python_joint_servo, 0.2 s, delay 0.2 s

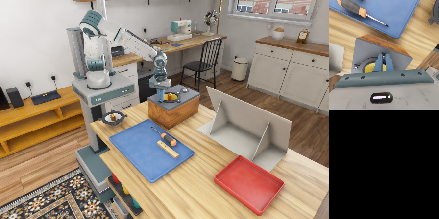R joints 24 43 59 106 -44 57 -66, 527 175 159, 0 0 -100, -87 -49 0, 8. Torso joints 555. Base. Camera 1314 -453 718, -65 54 -53, 64 77 0
arm.servo_j([0.422, 0.758, 1.033, 1.846, -0.762, 0.988, -1.144])
arm.gripper.move(0.008)
torso.move(0.555)
base.move(0.000, 0.000, 0.000)

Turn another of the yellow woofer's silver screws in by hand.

arm.servo_j([0.299, 0.644, 0.825, 1.851, -0.581, 0.895, -0.390])
arm.gripper.move(0.007)
